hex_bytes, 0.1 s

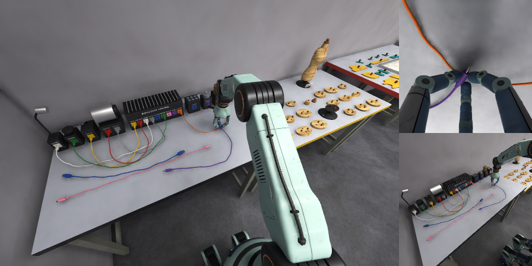R 120 653 646, 0 100 0, 77 0 64, 12, tips 0 -17 147, 10 7 146, -10 7 147. Base. Camera 681, 0 75 67, 100 0 0

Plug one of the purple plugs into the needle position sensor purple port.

7FB804820800800800FFF8008237ED800800800800800800800800800
